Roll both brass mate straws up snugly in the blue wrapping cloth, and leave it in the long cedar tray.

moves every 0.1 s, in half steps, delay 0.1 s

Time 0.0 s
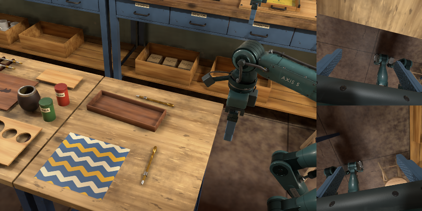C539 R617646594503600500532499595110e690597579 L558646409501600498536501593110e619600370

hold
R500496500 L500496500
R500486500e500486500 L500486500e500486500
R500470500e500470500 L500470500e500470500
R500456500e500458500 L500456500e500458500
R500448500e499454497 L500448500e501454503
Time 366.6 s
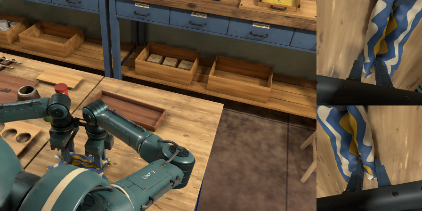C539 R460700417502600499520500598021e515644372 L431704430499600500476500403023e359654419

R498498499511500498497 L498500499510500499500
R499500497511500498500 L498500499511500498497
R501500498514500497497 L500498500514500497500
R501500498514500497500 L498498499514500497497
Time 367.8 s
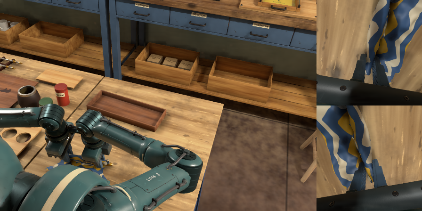C539 R460700416507598518519481596015e519643369 L430703430502598519476519405015e355654419

hold
R498500499506500499500 L500500500506500499500
R499498497514500497500 L502498501514500497500
R499496494522502495500 L503498499523500493500
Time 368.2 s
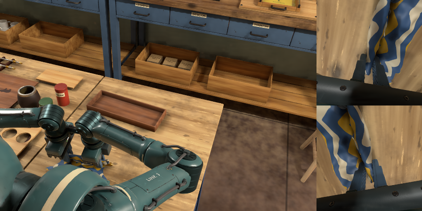C539 R460701416507598521519478596015e519643368 L430703430503598522477522405015e355654419

R499494494528502494500 L502496497528500494500
R498494496528500494500 L500494496528500494500
R497496498527500495500 L499494497525500494500
R497496498524500496504 L500496496522500495504
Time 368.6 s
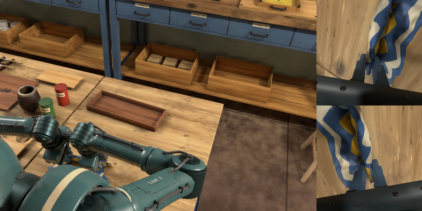C539 R460700415512591539518460590015e521645366 L430702430507592540478540411015e354655418

R498496496519500496500 L500496496519500496500
R500496496514500497500 L500496496517500496500
R502498494508500498500 L498498496
R499500494 L499498494
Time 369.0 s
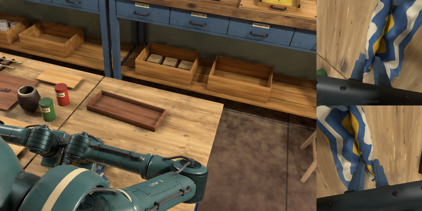C539 R459701414514586550517448584019e522646364 L430701429510585551479552417019e353656417

R499500494 L497498493
R500498493 L497500493
R500498493500500500505 L497500493500500500505
R498500492 L499500494
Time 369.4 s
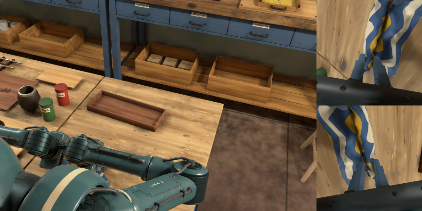C539 R459700413514585551517448583019e523647363 L430701427510585551479552417019e353656417

R497500493498500499500 L500500493
R499500494 L500500493499500502497
R499500494497500501497 L500500493497500501500
R500500493496500502500 L500498493496500500504
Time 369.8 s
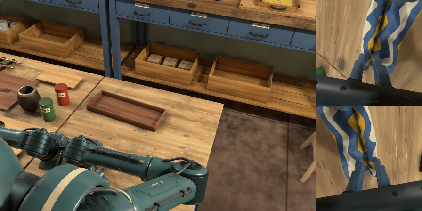C539 R459700411514585550517448584024e522647363 L430701426509586551479552417021e353657417

R499496494492500502500 L498496492492500502500
R499492494486500503507 L498494492486500503507
R499490494482500503500 L499492494482500505500
R500492496481500504500 L499490497481500504500
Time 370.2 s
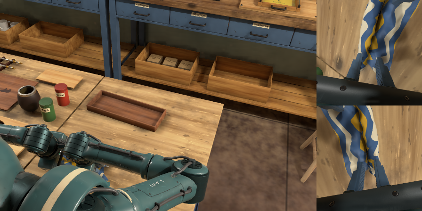C539 R459699410512589543518455587025e523646363 L429700424508589544478545413028e354657417

R499492497481500504503 L499490497481500504503
R498492499481500504500 L500490500481500504500
R497490501480500506500 L500490500479500503500
R501490503480500506504 L502490501479500503503
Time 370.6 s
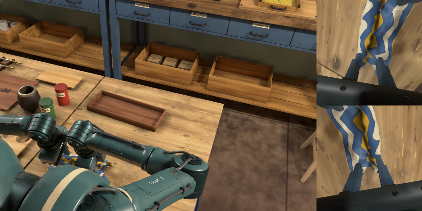C539 R458696410510595530519468593031e522644365 L429698424505595531477532408031e354655418

R501490503481500504500 L502492501481500504500
R501492503481500504500 L502492501481500504500
R501494503481500504503 L499492502481500504504
R501494503481500504500 L500492504481500504500
